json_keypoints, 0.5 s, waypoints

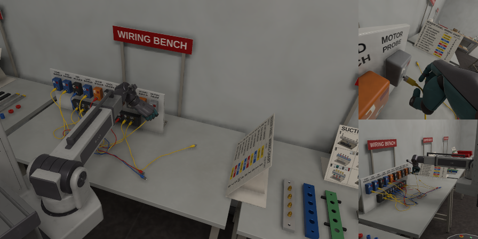R 682 130 163, 28 8 -96, 30 -96 0, 6, tips 17 30 104, 18 66 105, 6 36 87, -8 31 78, -18 32 70. Base. Camera -261 -678 1047, 68 44 -58, 58 -81 6
{"arm": {"points": [648.7, 120.2, 277.3, 678.6, 142.6, 162.5, 686.1, 118.1, 162.5], "thumb": [17.2, 30.5, 103.7], "index": [17.8, 65.8, 104.7], "middle": [6.5, 36.4, 86.7], "ring": [-8.4, 31.0, 78.1], "little": [-18.0, 31.8, 70.0]}, "base": [0.0, 0.0, 0.000]}

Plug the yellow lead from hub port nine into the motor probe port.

{"arm": {"points": [649.3, 119.8, 269.1, 679.3, 141.4, 154.4, 686.4, 118.6, 154.4], "thumb": [17.2, 32.5, 103.7], "index": [17.8, 63.8, 104.7], "middle": [6.4, 36.5, 86.5], "ring": [-8.4, 30.9, 77.6], "little": [-17.4, 32.7, 69.9]}}
